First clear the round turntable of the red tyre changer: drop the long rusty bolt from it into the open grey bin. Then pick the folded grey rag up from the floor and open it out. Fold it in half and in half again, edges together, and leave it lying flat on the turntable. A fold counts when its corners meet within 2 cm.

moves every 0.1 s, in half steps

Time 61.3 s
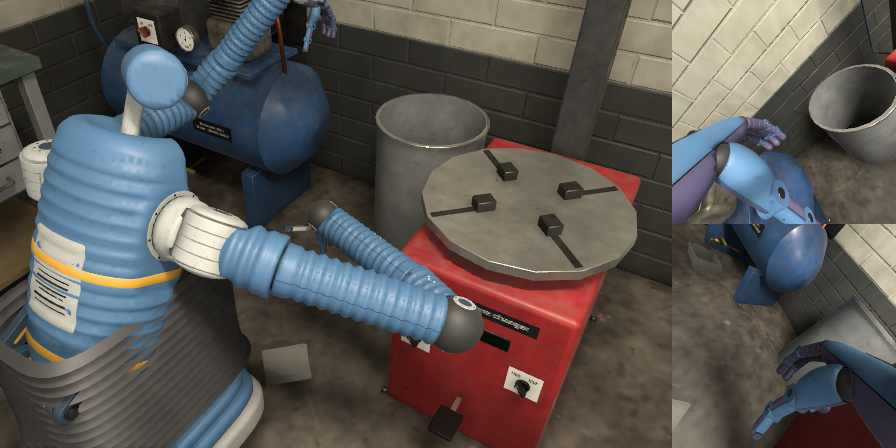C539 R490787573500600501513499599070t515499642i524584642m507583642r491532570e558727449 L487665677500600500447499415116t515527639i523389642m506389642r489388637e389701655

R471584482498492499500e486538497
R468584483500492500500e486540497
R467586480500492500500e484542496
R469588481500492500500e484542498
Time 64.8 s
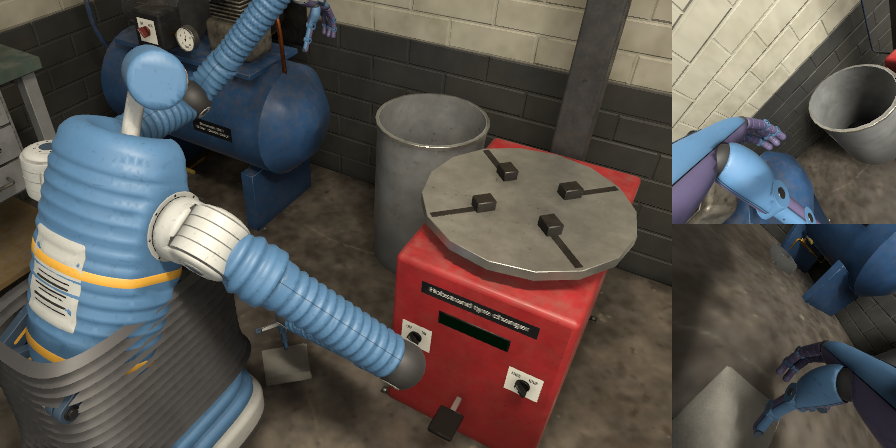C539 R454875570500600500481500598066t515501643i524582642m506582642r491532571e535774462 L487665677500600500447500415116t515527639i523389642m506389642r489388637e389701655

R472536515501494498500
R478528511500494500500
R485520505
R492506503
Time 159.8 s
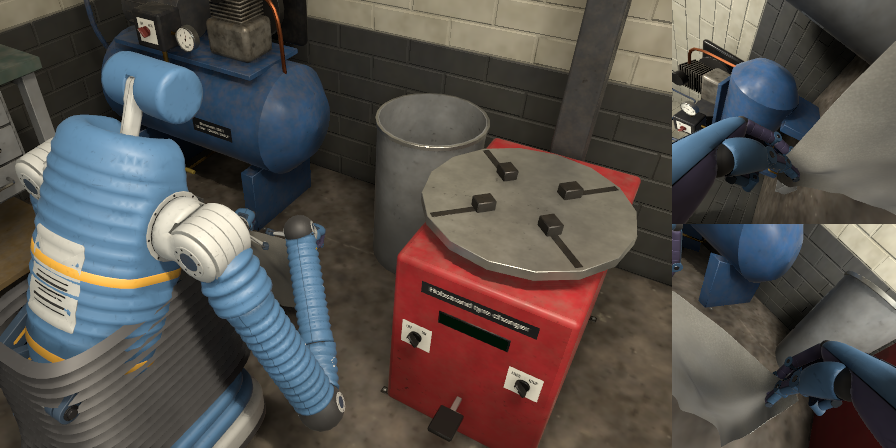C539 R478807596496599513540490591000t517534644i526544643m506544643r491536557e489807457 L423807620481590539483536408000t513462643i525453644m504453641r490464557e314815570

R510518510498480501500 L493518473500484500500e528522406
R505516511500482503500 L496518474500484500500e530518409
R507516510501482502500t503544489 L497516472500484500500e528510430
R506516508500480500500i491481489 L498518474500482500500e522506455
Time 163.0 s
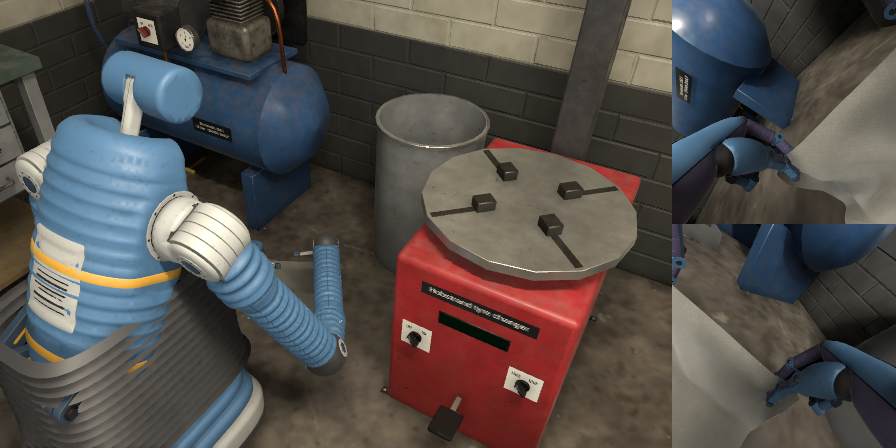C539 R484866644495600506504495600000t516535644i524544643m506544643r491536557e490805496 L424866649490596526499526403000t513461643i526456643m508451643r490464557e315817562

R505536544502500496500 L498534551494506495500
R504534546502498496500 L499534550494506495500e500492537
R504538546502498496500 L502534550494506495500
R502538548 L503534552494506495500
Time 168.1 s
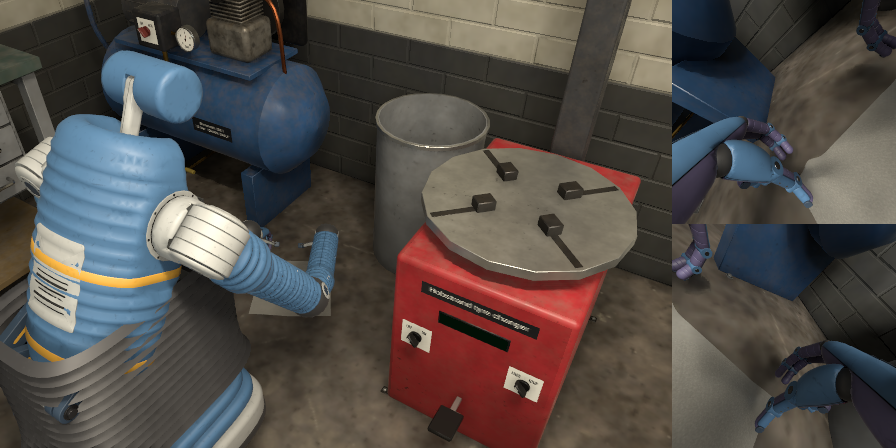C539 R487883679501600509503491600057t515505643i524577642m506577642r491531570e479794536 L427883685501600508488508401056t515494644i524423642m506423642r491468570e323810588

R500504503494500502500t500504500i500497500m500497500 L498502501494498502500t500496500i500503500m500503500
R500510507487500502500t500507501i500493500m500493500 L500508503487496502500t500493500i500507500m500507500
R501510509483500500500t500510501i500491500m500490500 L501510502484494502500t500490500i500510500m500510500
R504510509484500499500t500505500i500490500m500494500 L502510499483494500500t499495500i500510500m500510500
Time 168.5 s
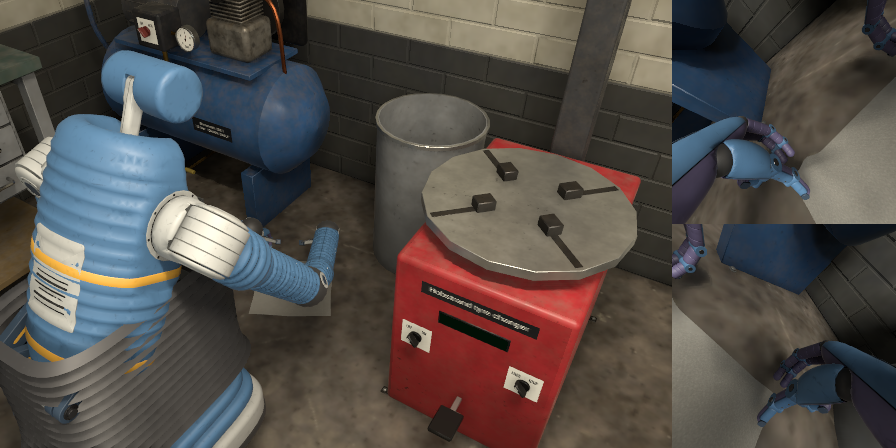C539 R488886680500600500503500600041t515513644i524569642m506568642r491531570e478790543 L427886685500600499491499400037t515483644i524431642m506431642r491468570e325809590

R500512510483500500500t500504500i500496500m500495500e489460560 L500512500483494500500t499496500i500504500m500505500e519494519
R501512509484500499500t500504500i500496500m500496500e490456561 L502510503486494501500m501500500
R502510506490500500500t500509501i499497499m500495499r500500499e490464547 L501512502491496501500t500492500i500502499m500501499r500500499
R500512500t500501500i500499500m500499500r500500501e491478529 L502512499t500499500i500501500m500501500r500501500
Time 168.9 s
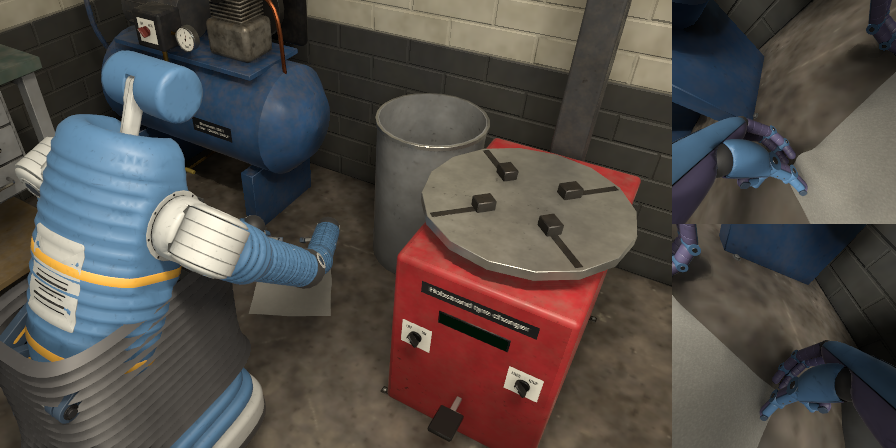C539 R488889682500600491503509600028t515520645i523564641m506563642r491531570e476783553 L427889684499600490494490401029t515478644i524435642m506435641r491468570e329808592

R499512498t500504500i500499500m500498499r500501500e494486519 L500512500t500497500i500501500
R498508501t500498500m500501501r500500501e495488516 L500510500t500503500i500501501m500501501r500500501
R500502500e496488515 L500506500
R499502498t500498500e497490512 L499504498i500501500
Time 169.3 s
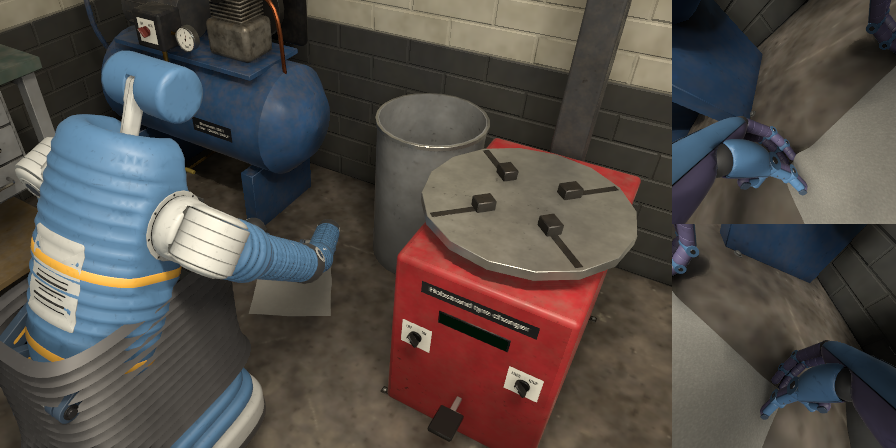C539 R488891682500600491503509600029t515520645i524563642m506564642r491531571e476781556 L427892684499600490494490401029t515480644i523436642m506436642r491469571e330808592

hold
Lt500501500
Ri500501501m500501500
Rt500499499
hold
Rt500502500i500498501m500496500 Lt500497500i500503500m500504500
R501502494502500499500t500505500i500496500m500495500 L500502497502500499500t500495500i500504500m500505500
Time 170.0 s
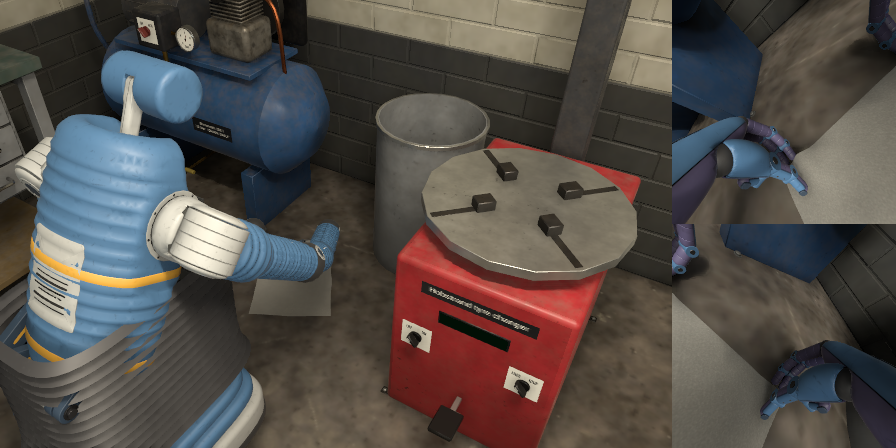C539 R488891682500600491503509600028t515520644i523563642m506563642r491531571e476780556 L427892684500600491494491401029t515480644i524436642m506437642r491469571e330808592

Rt500505500m500495500e508502494 L501502494503500500500m500505500
R500504490502500499500t500505500i500495500m500495500 L501502492t500495500i500505500m500505500
R502504489500500500500t500505500m500495500 L500502493t501495500i500505500m500505500
R502504489t500505500i500495500m500495500e503496500 L500502493t501495500i500505500m500506500
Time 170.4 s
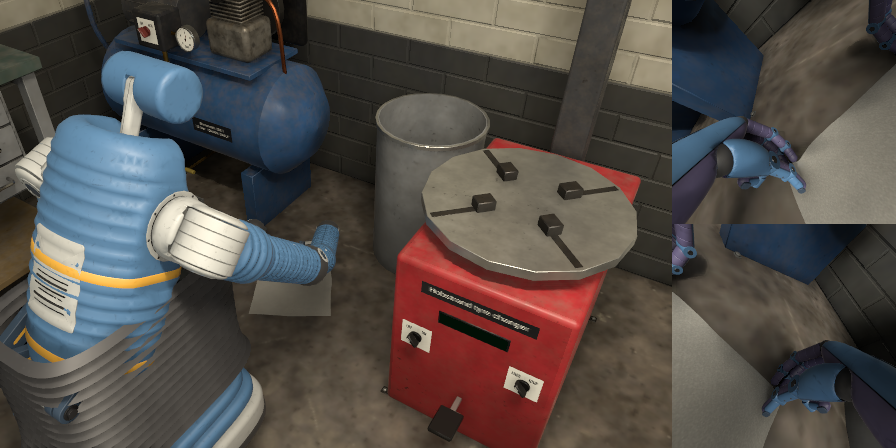C539 R488891681500600493503507600020t515524644i524561643m506556642r491531571e478781554 L427892684500600492495492400020t514477644i524440642m506442643r491469571e330809591

R502506489496500501500t500505500i500493499m500495500e499494506 L500502493497500500500t501495500i500505500m500506499
R501506487t500505500m500495500e498498504 L500502493t501495500i500505500m500507499
R499506486t500505500i499492499m500495500 L500502493497500500500t501495500i500505500m500507499
R501504484494500499500i499494500m500499500 L501502492t501495500i500506500m500507499
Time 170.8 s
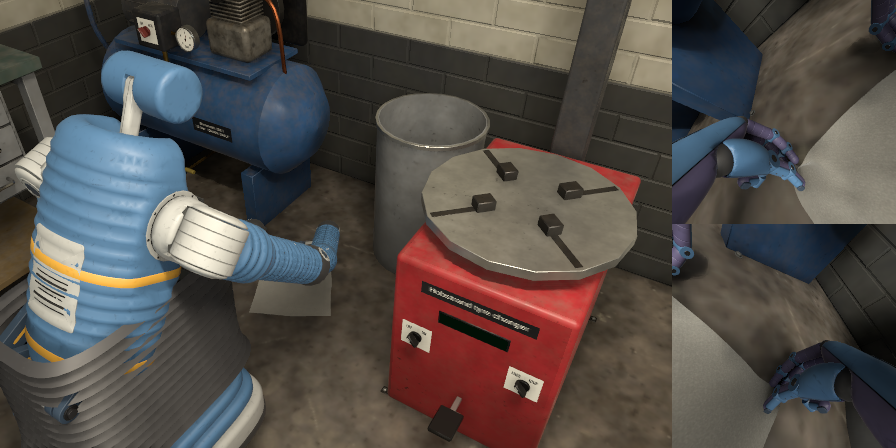C539 R488891680500600492503508600013t514527644i524557643m506553642r491531571e480781554 L427892683500600491495491401013t515474644i524444643m506447643r491469571e329809591

Ri499494500 L500502490497500500500t500495499i499507499m500507499
R502506489t500499500i500493499 L499502488t500495499i499507499m500506499
R501506487t500499500i500492499 L499502491498500501500t500495500i499508499m500505500
R502506486i499491498 L499502491t500495499m500505500
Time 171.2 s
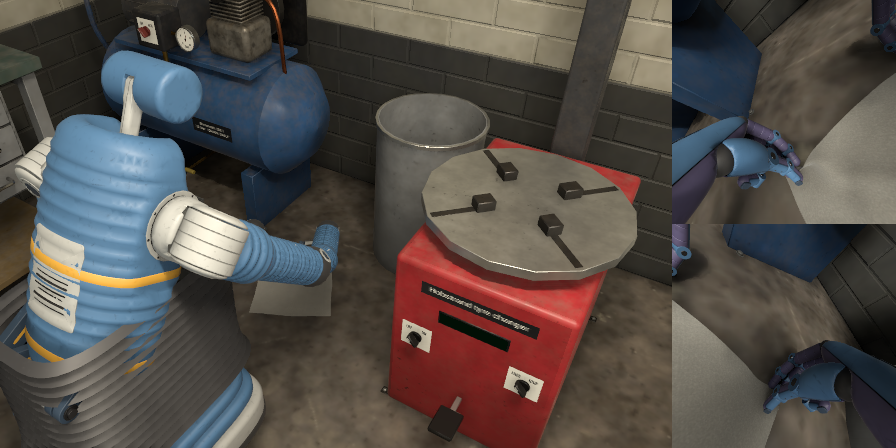C539 R488891679500600490503510599012t514526644i525554643m506553642r491531571e480781553 L427892682500599490495490401001t515467644i524448643m506455642r491469571e329809591

Ri499492499 Lt500495499i499508499
R503502490i499492499 L499500496i499508499
Ri499493499 Lt500495499i499508499
R501502494i499492499 Lt500495499
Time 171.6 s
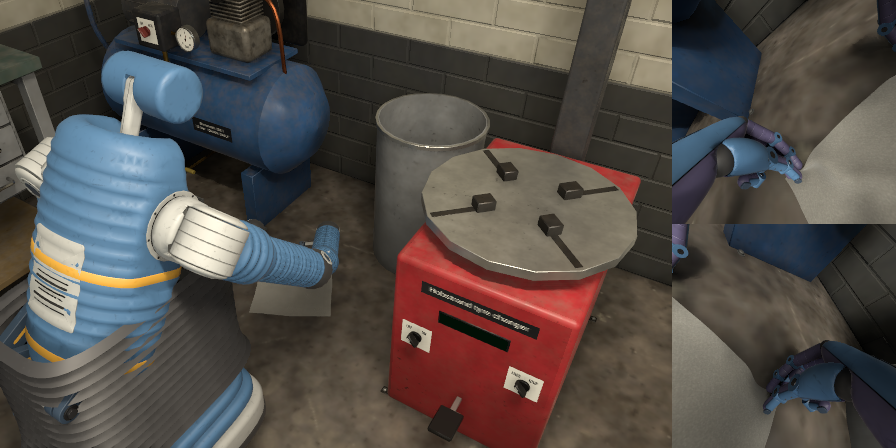C539 R488891678500600490503510599009t515526644i525548643m506552642r491531571e481782552 L427892681500599490495490401000t515465643i525454644m507456643r491469571e329809591

Rt501508500i498495498m500496498r500500499 L499500496
Rt502525498i496489494m499489494r500501497 Li499504498
Rt503541493i494483490m499483490r500500496 Lt500495499
Rt504543490i494481490m499483491r500500496
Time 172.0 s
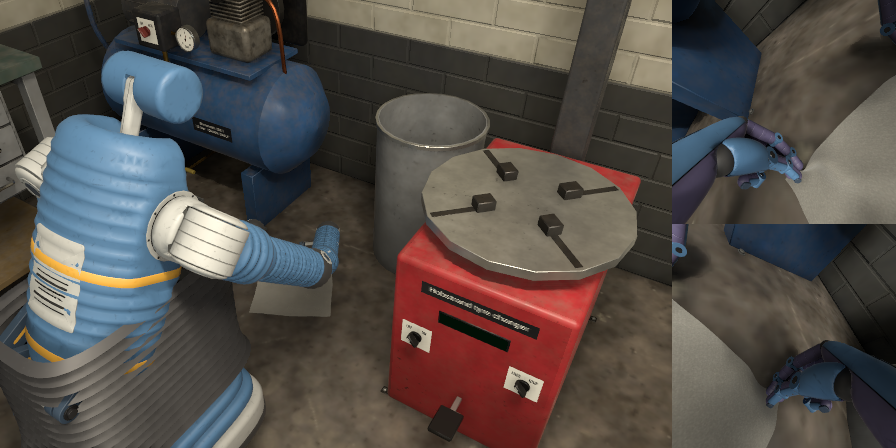C539 R488892678500599490503510599000t514536644i523543641m505544638r491532568e481782552 L427892681500599490495490401000t515464643i525455644m507456643r491469571e329809591

Rt504541490i494481490m499485493r500501496
Ri494480490r500501496 Lt501490500i497508497m499506497r500500499
Rt505540489m498483491r500501496 Lt502474496i494514493m498513492r500500496
R499502496506500501500t504541489m497482490r500501497 L499502496506500501500t504458490i492520489m498520488
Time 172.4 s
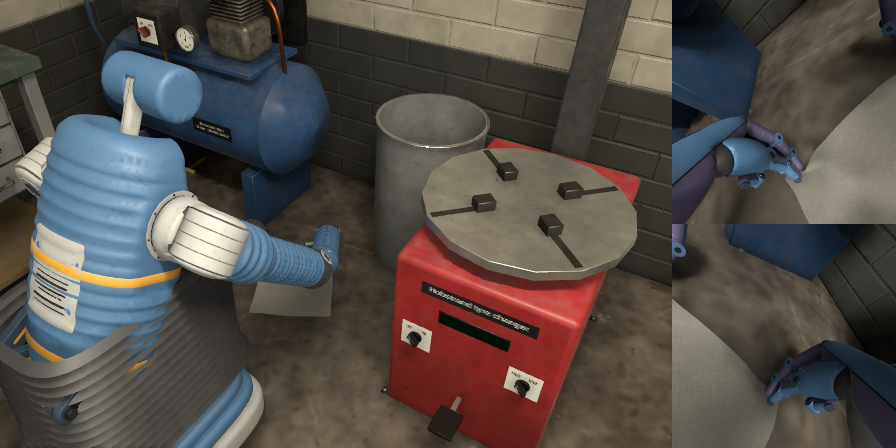C539 R488891678500599490503510599000t515538644i524541642m508545641r491533563e481782552 L427892681500599489495489401000t515463644i524458643m505457643r491468569e329809590

R499504496513500501500t504541488i492483490m497482490r500501497 L499502496510500500500t505456488i492518489m499520487r500500496
R499504498512500499500m497482490r500501497 L498500501510500500500t505460488i493517490r500499496
R501502504507500500500t504541488r500501497 L497500507507500500500t504461487
R503502510t505542488m499483490r500501498 L497500512i492516491r500499496
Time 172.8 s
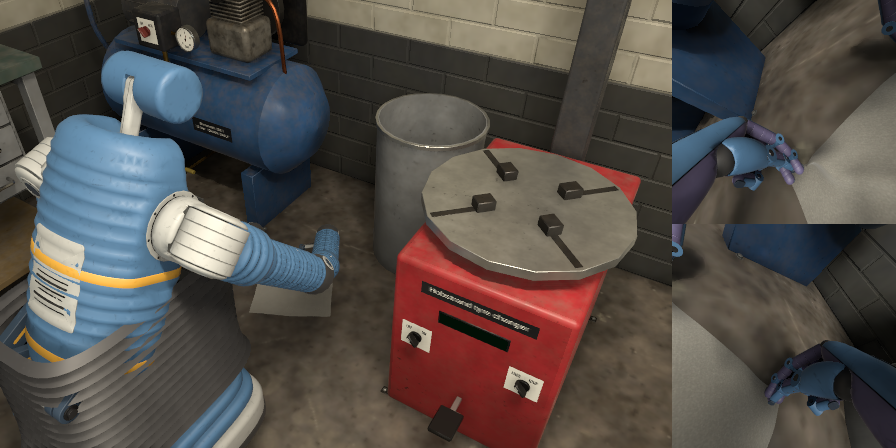C539 R488892679501600496503504600000t514539643i524540641m506543640r491534559e482784549 L427892681500600495495495400000t515445642i523463640m505467637r491468564e328810589

R502500513m498482490r500502498 L496500515t504471488i494512493m499510494r500499497
R502500516 L494498519t504471488i494512493r500499497
R500500517t505541489m499482490 L496496518r500499497
R500500517 L496496518i494515491r500499497
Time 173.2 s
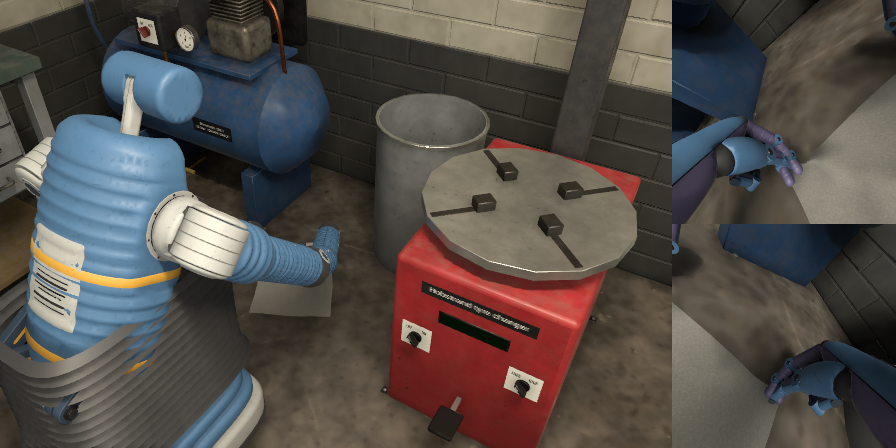C539 R488892682500600496503504600000t515540643i524539641m506541640r491536557e479781554 L426892685500600496495496400000t515445641i522462640m505467636r491466560e329809591

R500500517t505541488 L496498518r500499498
R499502513t504540488e477472539 L495498514i494514492r499498499
R500502510e485476531 L497496510
R500496503m499483490e495488514 L499494506r500499499
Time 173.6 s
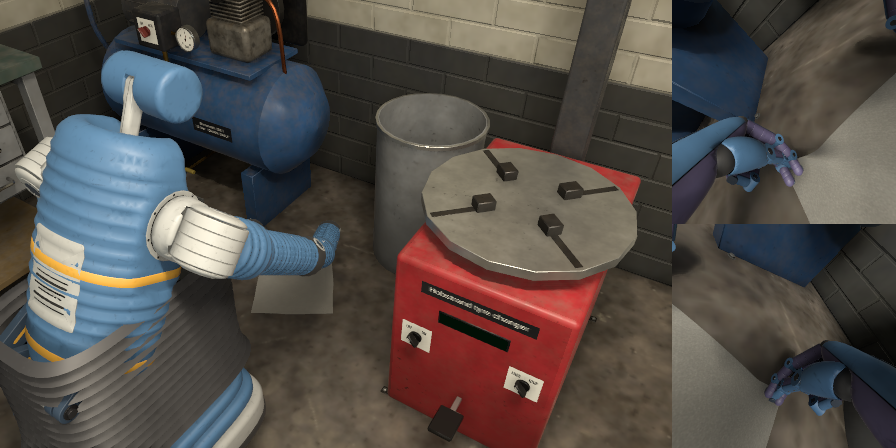C539 R489892685500600496503504600000t515543643i524539641m505540641r491536557e476776560 L426892688500600496495496400000t515444641i523463640m505467637r491464558e329808592

R499492498e509498499 L501488504
R499482496t504539487m499482489e522500489 L503480500
R498478494e528502484 L502478496
R498480494498500501500 L502484496
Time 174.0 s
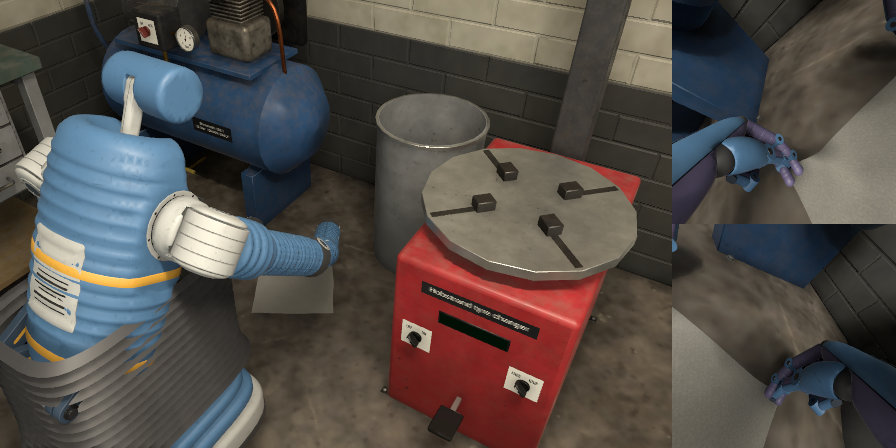C539 R489889685501600497503503600000t515543643i524539641m506540641r491536557e481777558 L426890688500600496495496400000t515444641i523463640m505467637r491464557e329808592

Rt504539488 L500492497
Lt499518502i501492503m501488506r500501503
Rt500494501i500505501m501505501r500498503 Lr500503507
Rr500497507 L500496500i500494502m501488505r500503509
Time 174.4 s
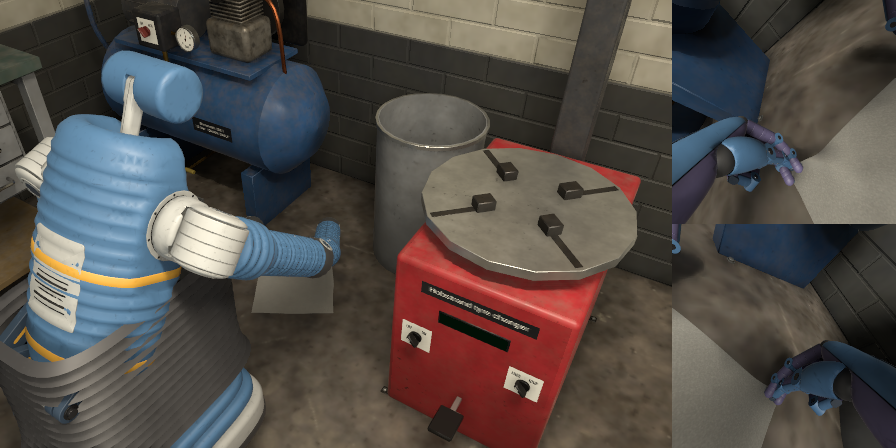C539 R488889685500600496503504600000t515543643i524541642m506541641r491536558e482776557 L426889687500600496495496400000t516447642i524458641m505466637r491466560e328808592

Rr500497509 Lr500502508
Rr500498508 Lr500501505
R499498496t500499500i498498499m500500501r500499505 Lr500501503
Rt500501500i498497499m500499500 Lr500501502
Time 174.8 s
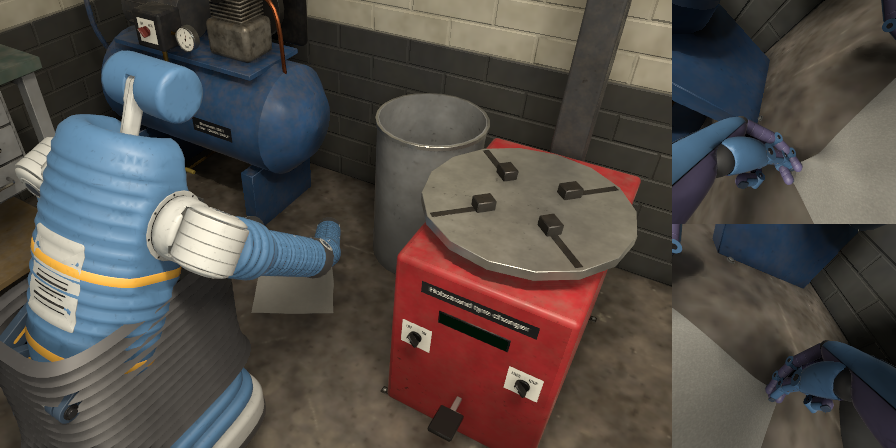C539 R488889685500600496503504600000t515543643i525545643m506543641r491532568e482777557 L426889688500600496495496400000t516447641i524457642m505465636r491468569e329808592

hold
Rt500499500i499498499m501500500 Lr500500501
Rt500500499i499497498
Rt500501499m500499500r500500499
Rt499495500i499500499m500502501
Ri499500500r500500501
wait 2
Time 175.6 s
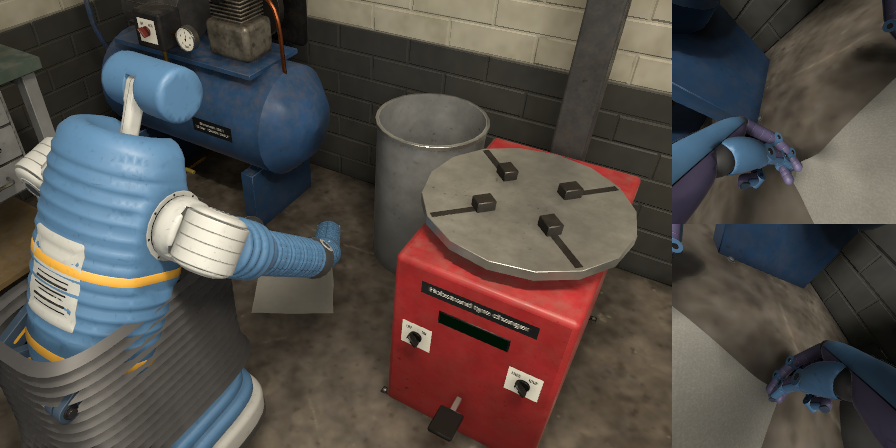C539 R488889684500600496503504600000t515542643i525546642m506543641r491532569e482777557 L426889688500600496495496400000t516447641i524457642m505465636r491469570e328808592

Rr500500501
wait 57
R499496498502498499500 L502496499
R499496496t499491501i500504500m501507502 L500496497t499519502i500494501m501486507
R498496494500498500500t499481501i501512500m501516502 L501498494500498500500t499529503i501486501m501478507
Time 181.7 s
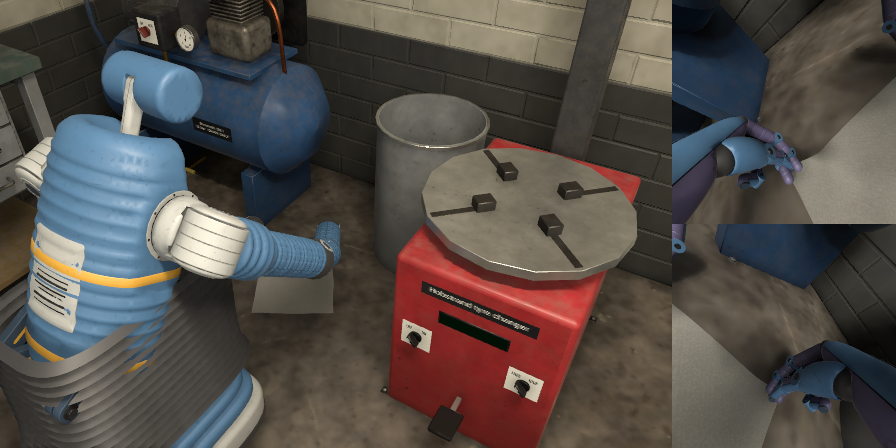C539 R488889684501600496503504600000t515542643i525546642m506544641r491532570e483777556 L426889687500600496495496400000t516447641i524457641m505464636r491469570e329808592

R497494492500498500500t499474502i500520501m500518501 L503498493t499536503i500476502m501474506
R495494494t499476501i500516500m500516501 L504496492500496500500t499538503i500479502m501476506
R497496492500498500500i498510499m500511500 L504494492i500483502
R498496494500496500500i499504499 L503496493i501483503m501479508
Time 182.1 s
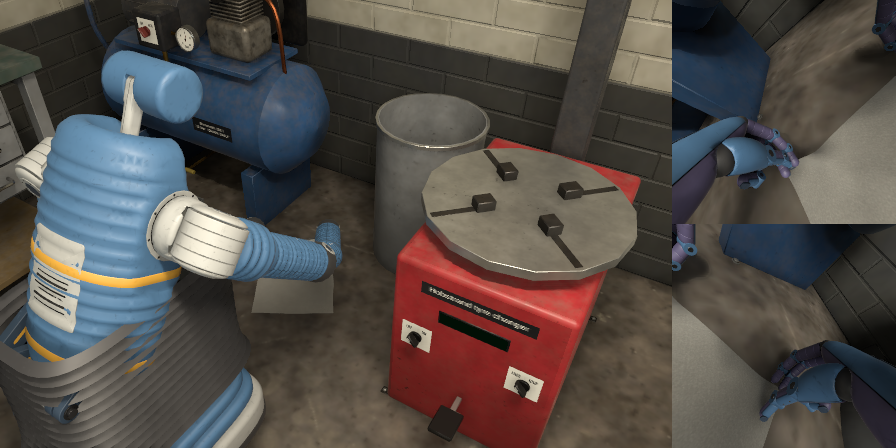C539 R488889683501600496501504600033t515516644i525566642m506563642r491532570e484778554 L427889686500600496497496400000t515444642i524449639m505455634r491469570e329809591

R498496494t500499500 L501496494500498500500i501484503m501479508
R499496496 Lm501479508
R499496496 L500498497m501479508
R500500497 L499504498
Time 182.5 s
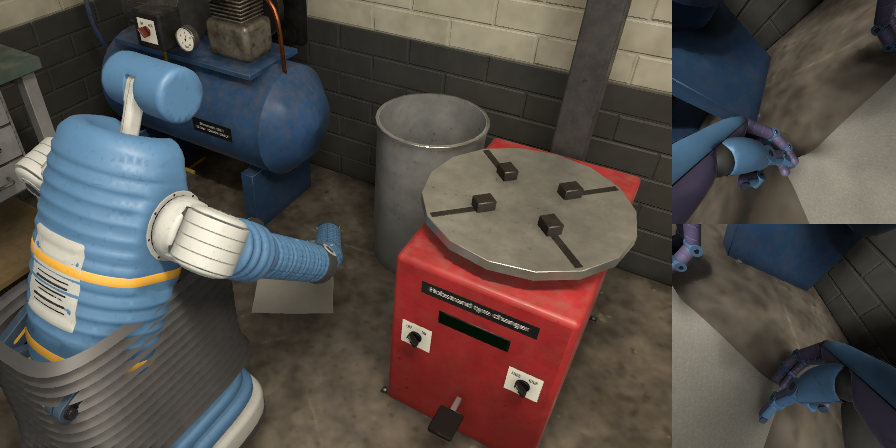C539 R487889682501600496500504600037t515515644i524567642m507567642r491532570e485778553 L427889685500600496498496400000t516443641i524447639m505453634r491469570e329809590

R500506497 L499508498
R500508500 L500510500t499542503
R498508501 L502508499
R498506501 L502506499
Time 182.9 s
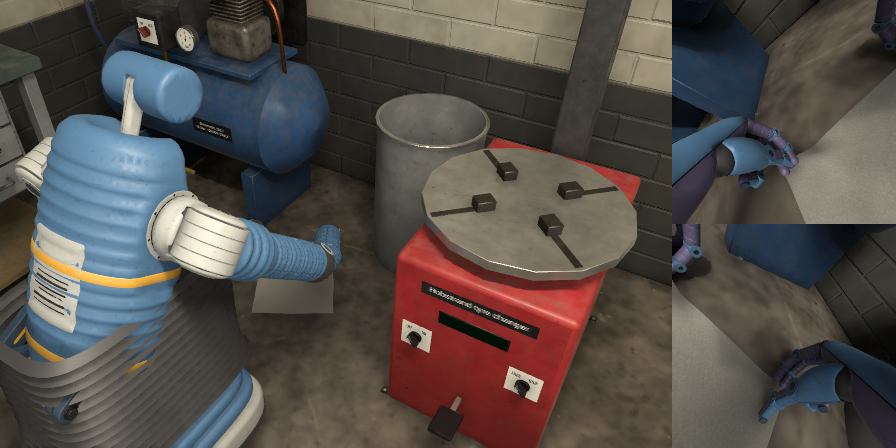C539 R488891682501600496500504600038t515515644i524567642m507567642r491532570e483778555 L427892685500600495498495400000t516443641i524447639m505452634r491469570e330809590

R499506498 L499506498
R500506497 Lt499544503
Rt501502500 Lt500553501
Rt501503500i500502501 Lt500561499
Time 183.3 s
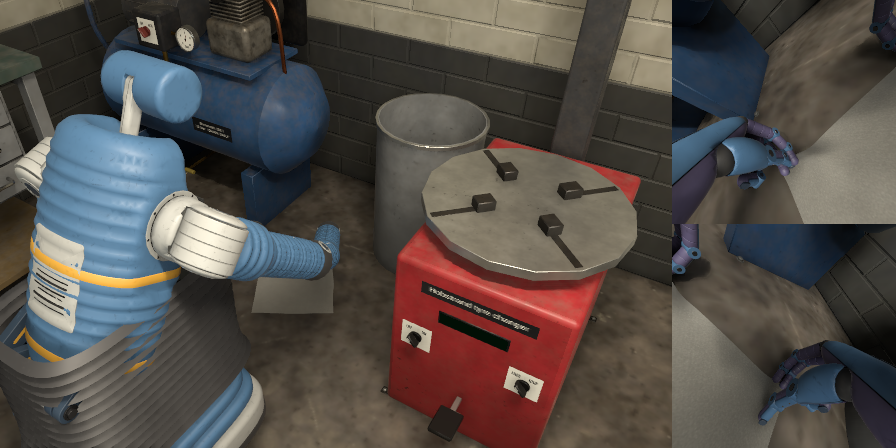C539 R488891682501600496500504600038t514514644i524566641m507567642r491532570e481778556 L427892685500600496498496400000t516443641i524447639m505452634r491469570e330809590

Lt500568496
Lt501571494
Rt501504500i500503501 Lt503569493
Rm499501501 Lt505567493
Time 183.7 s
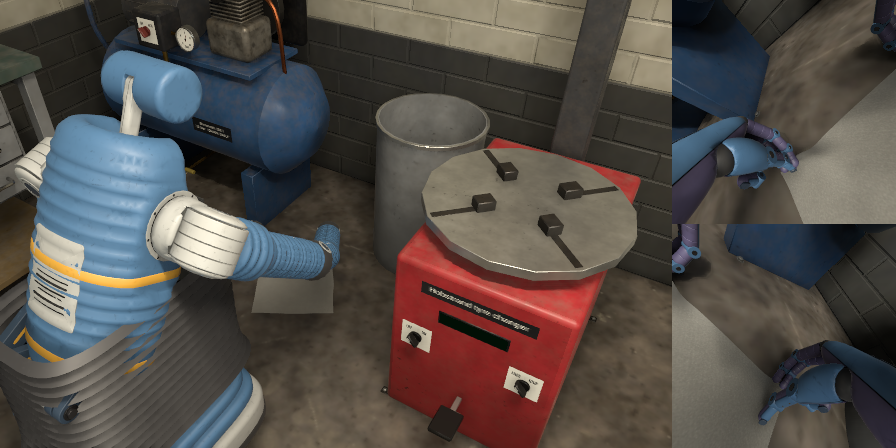C539 R487891682501600496500504600038t514514644i524566642m507567642r491532570e481778556 L427892685500600496498496400000t515450643i523451638m505445637r491469570e330809590

Ri500503502m499502501 Lt506565492
Rt501504500 Lt503525491i499496500
Rt502505500i500504502m500502501 Lt500514493
Lt495495500i499497501
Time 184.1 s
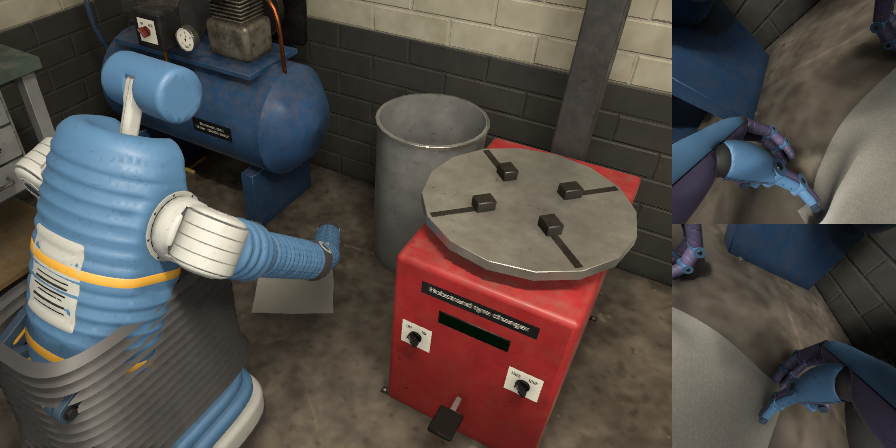C539 R487891683501600496500504600037t514515644i523566642m506567642r491532570e482778556 L427892685500600496498496400053t522501643i524434641m506433642r491469570e330809590

Ri501505501 Lt493490500
Lt493487500i500497501
Lt495489500i500497501
Rm501501500 Lt496491499i500497501
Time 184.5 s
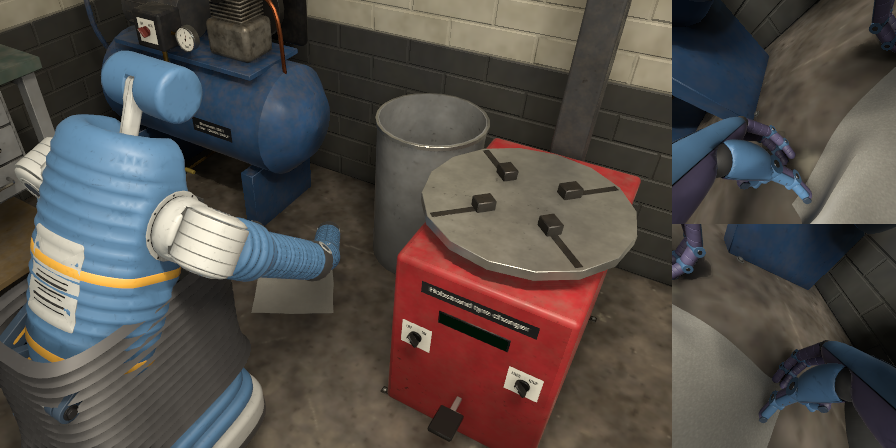C539 R488891682501600496500504600036t515516644i524566642m506568642r491532570e482778556 L427892685501600495498495400041t515489644i523433642m506432642r491469570e330809590

Ri501505501 Lt497494499
Ri501505502 Lt498495499
Ri500506502m500501501 Li501497501
Rt500502500
L498502504503500500500t500500499
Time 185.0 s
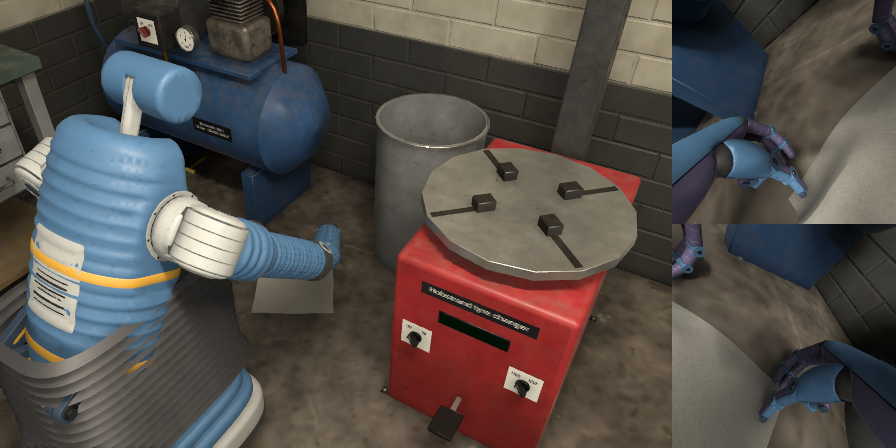C539 R488891682501600496500504600036t515516644i524566642m506568642r491532570e482778556 L427892685500600495498495400034t513482644i523433642m506433642r491469570e330809590

L497502507506500501500
L498500511506500501500t501501499
L498500514t501502499
Ri501507502 L498502521i500501500e506492518
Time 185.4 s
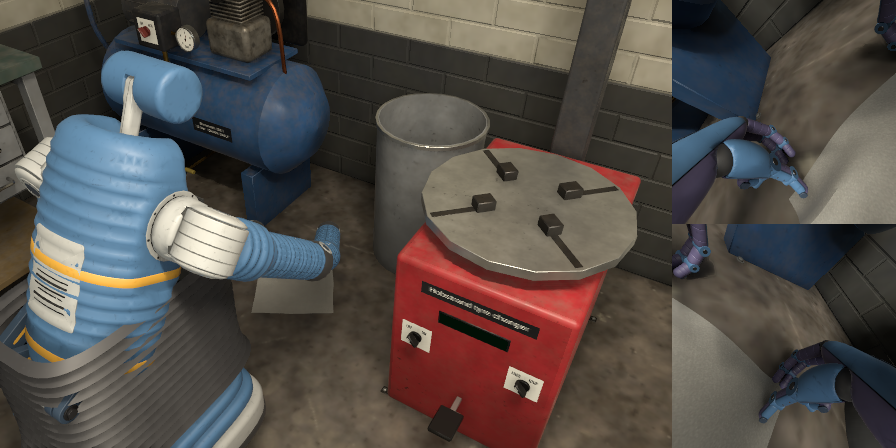C539 R488891682501600496500504600036t515516644i523566642m506568642r491532570e482778556 L427892687500600497498497400037t514483644i524430643m506433642r491469570e331809590

L499502523t501502499
L499502526i500502499
Rt500502500 L499502526t501501499
Rm500501500 L499500526
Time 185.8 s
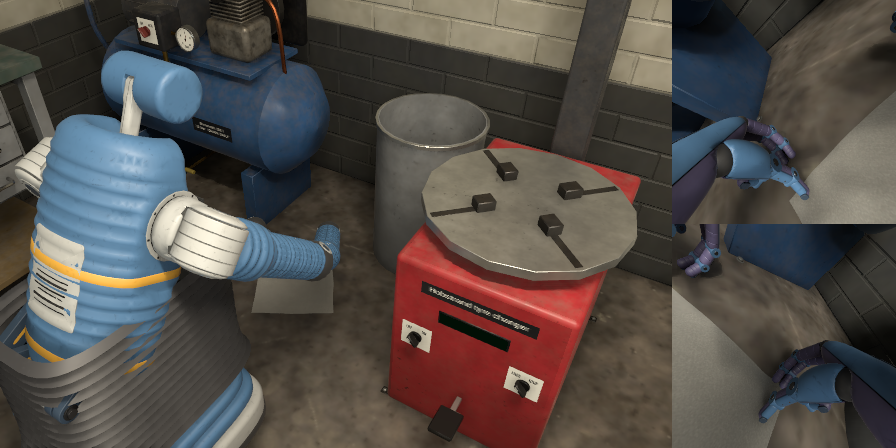C539 R488891682501600496500504600037t515516644i524566642m506568642r491532570e482778555 L427892692500600497498497400037t515485644i524433642m506433642r491469570e333807594

Ri501508502 L498500524
L498500521
L499500516
L500500510
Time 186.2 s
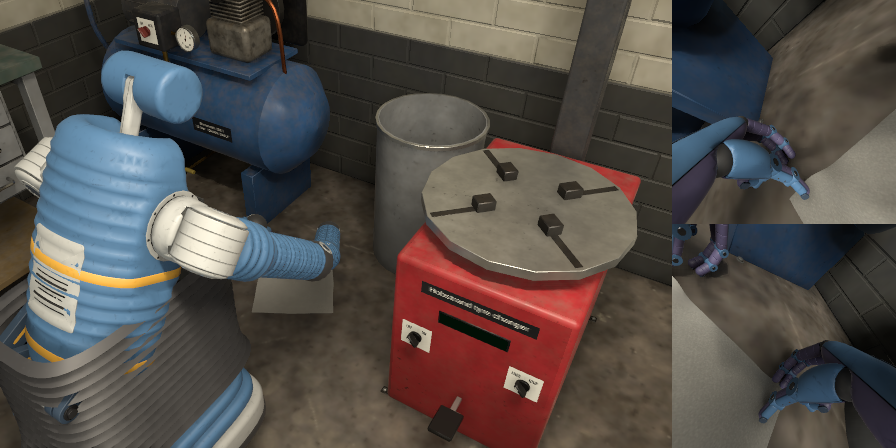C539 R488891682501600496500504600037t515516644i524567642m506568642r491532570e482778555 L427892696500600497498497400037t515485644i524433642m506433642r491469570e334806597

L499500508
hold
Rt500501500i501509502 L498494504
L497488500
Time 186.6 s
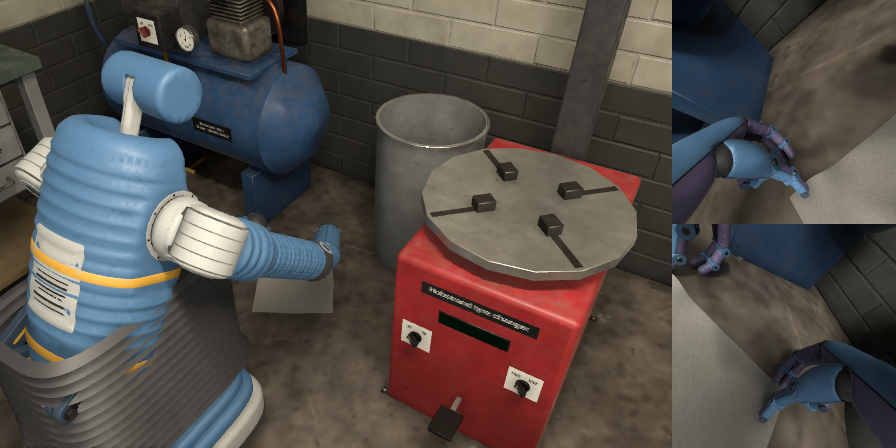C539 R488891683501600496500504600037t515515644i524567642m506568642r491532570e482778555 L427891697500600497498497400035t516483644i524433642m506433642r491469570e335806597

Rm500500501 L499482491500500500500
L498478480497500500500t499503499
L495482466t499503500
L492492461
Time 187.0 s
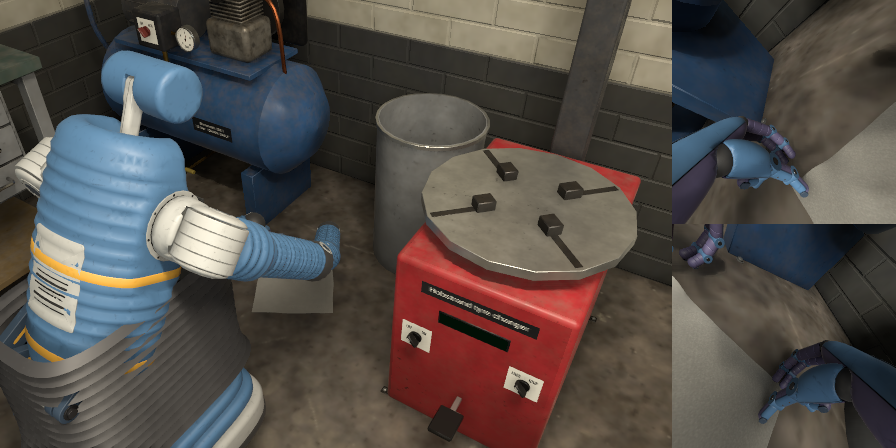C539 R488891683501600496500504600038t515515644i524567642m506567642r491532570e482778555 L426888691501600496498496400036t515483644i524433642m506433642r491469570e331807595

R499508496500500500500m499500500 L494496475
hold
hold
hold
Rt500502500m501500500 L500502490
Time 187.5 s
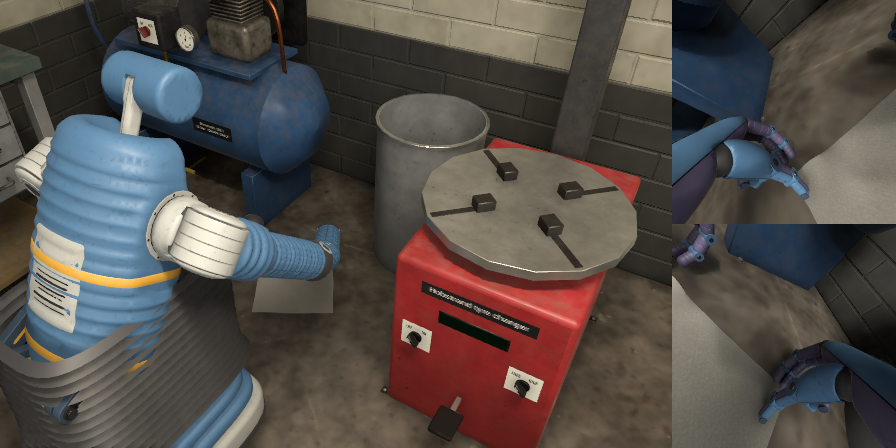C539 R488891683501600496500504600038t515515644i524567642m506567642r491532570e482778556 L426888690500600496498496400037t515485644i524433642m506433642r491469570e330808593

L501506482
L502508479
Rm500501500 L503508483
L500510490
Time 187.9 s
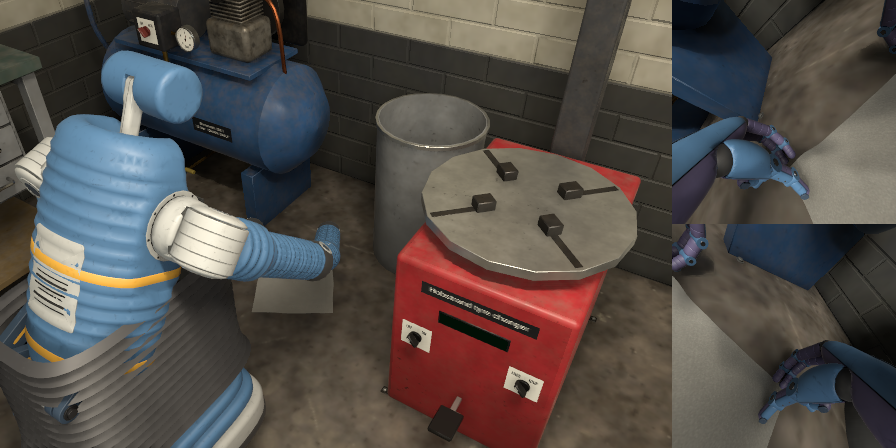C539 R488891683501600496500504600038t515515644i524567642m506567642r491532570e482778556 L426890686500600496498496400037t515485644i524433642m506433642r491469570e329809590

Rt499503501 L499510496e501498504
Rt499503500 L500508497
L500506500
hold
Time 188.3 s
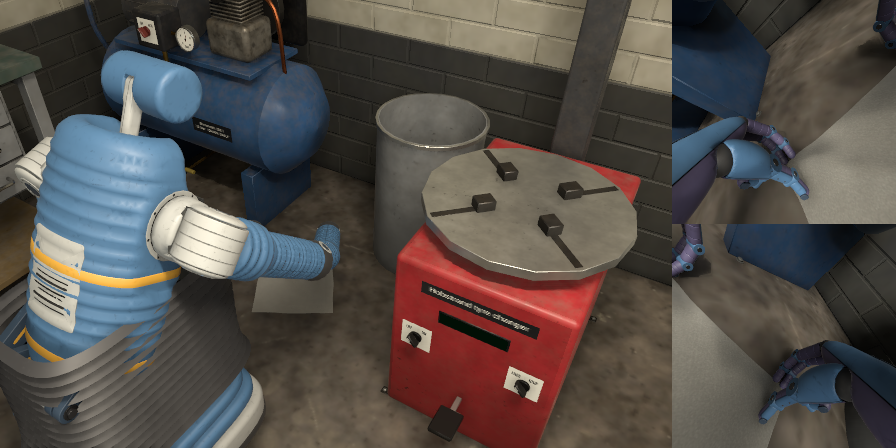C539 R487891683501600496500504600038t515515644i524568642m506568642r491532570e482778556 L426892686501600496498496400037t514485644i524433642m506433642r491469570e329809591

L499504498
Lt501499500
hold
Ri502508502
Rm500499500 L499504498498500501500
R499510496496500501500t500504500 L499506498496500501500t502499500
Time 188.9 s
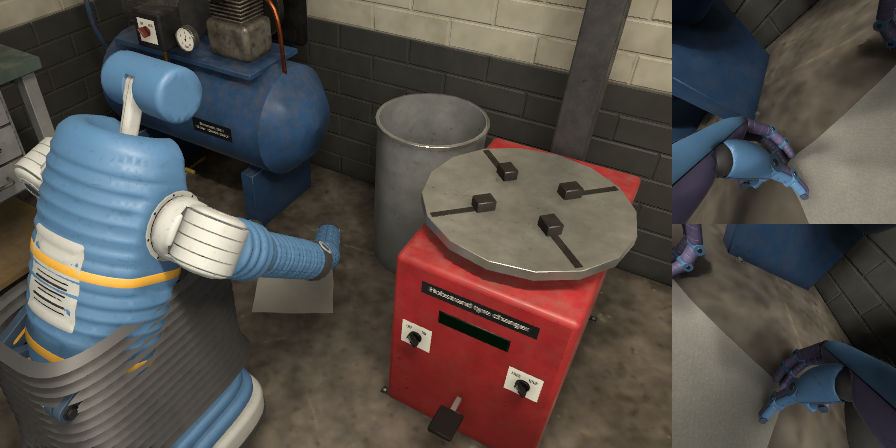C539 R488891683501600496500504600038t515515644i524568642m506568642r491532570e482778556 L426892686500600495498495400037t514485644i524433642m506433642r491469570e330809591

L499508498496500501500
R499510496 Lm500500501
R498510494497498500500
Rt500502500m500501500 Li500499501
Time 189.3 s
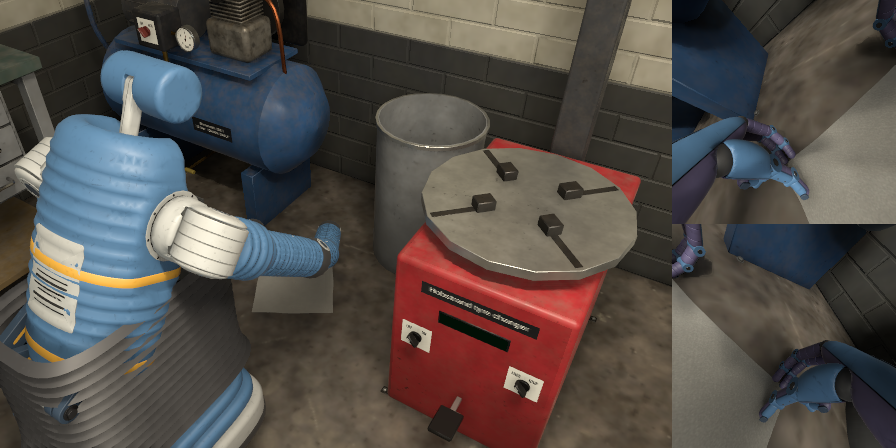C539 R488891683500600494499506600035t515517644i524567642m506567642r491532570e480777557 L426892686500600494498494400037t514485644i524433642m506433641r491469570e330808592

Ri501508502
R498510494t500503500i500503501m500499500 Lt501498500i500500501
Rt500506500i500497501m500496500 Lt501495500i500504500m500504501
Rt500505500 Li500505500
R500510493t500501500i500496500m500496500 L499508496t500495500m500504500
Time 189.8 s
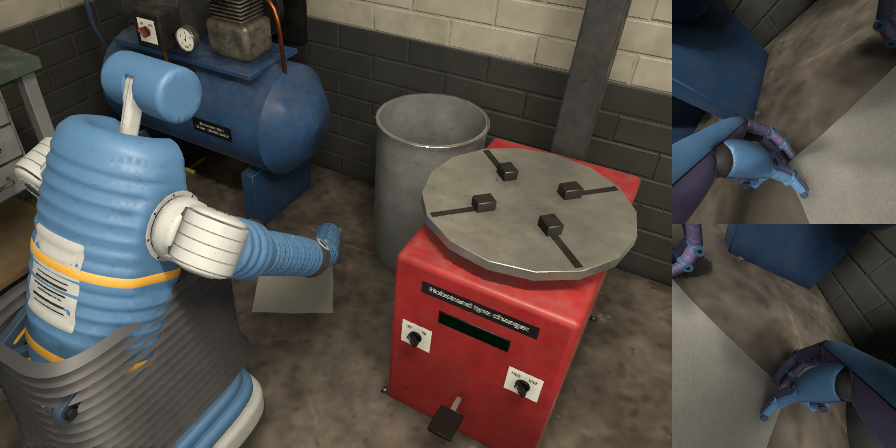C539 R488891683500600494499506600031t515519644i524566642m506564642r491532570e480777558 L426892686500600494498494400033t515483644i524434642m506435642r491469570e330808592

R500512490t500501500i500500501m500501500 L500508493t500495500i500505500m500505500
R501512487t501517500i499493498m500494498r500500499 L499510491t500493501i499504499m500503499
Rt502534498i498486495m499487494r500500496 L499510491t501476500i498512496m500509496r500499497
R501512487t503546494i497480493m499482492 Lt502460496i497520493m499515493r500500496
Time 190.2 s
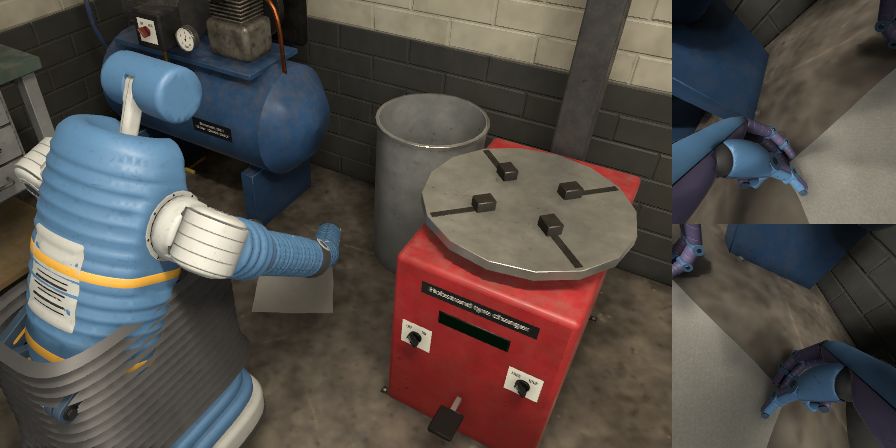C539 R488891682500600494499506600021t515522644i523559640m506557639r491532569e480777557 L426892685500600494498494400025t514479645i523438642m506440640r491468570e330809591

Ri498485495m499486494r500500496 Lt503457494i498519493m499515493r500500496
Rt500492500i502508505m501509506r500499504 Lt504464496i499511497m500510497r500499496
Rt500482501 Lt504477497i499507500m500510499r500499496
Rt501479501 L496510498t504487499i500504501m500508500
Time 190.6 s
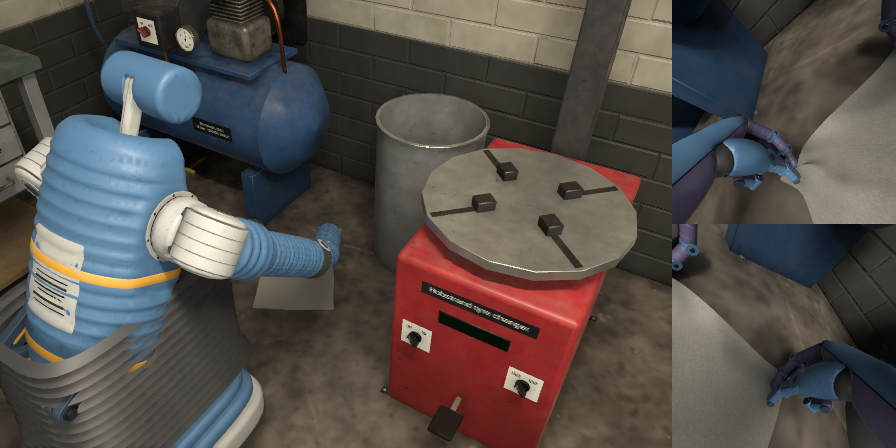C539 R488891682500600494499506600007t514535644i523557641m506556641r491531569e480777557 L426892685500600493498493400000t512464644i522451638m506447639r491467564e330809591

Rt501479500 Lt503492499i500501502m500505501r500499497
Rt502480499 Lt503494500r500499497
Rt502482499 L498510497t502496500i500500501m500504500r500499497
R501512487t501483499i500502501 Lt502497500i501499501m500503500r500499498
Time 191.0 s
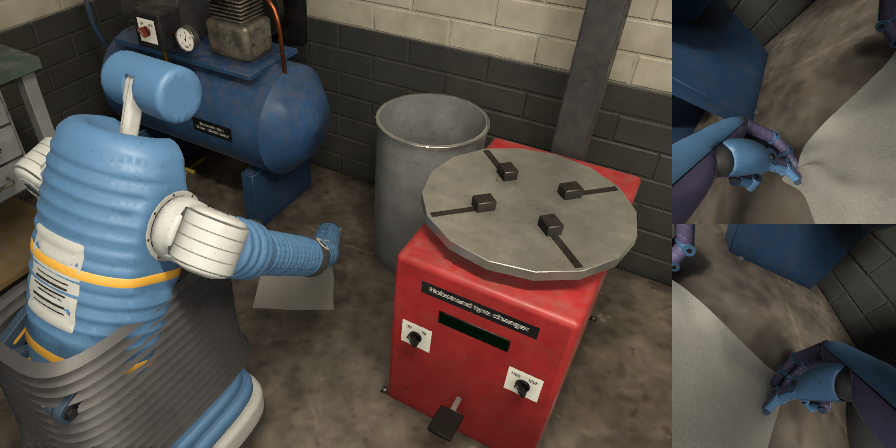C539 R488891683500600494499506600020t515524645i523558642m506559642r491531571e480777558 L426892685500600494498494400002t514466644i522451640m506447641r491466560e330809591

Rt501486498i500503501 Lt502499500r500499500
Lm500502500r500500502
Ri501503501m500501500 Lt501499500r500501504
Rt499495499i501503501 Lt501500500i500499501r500502504
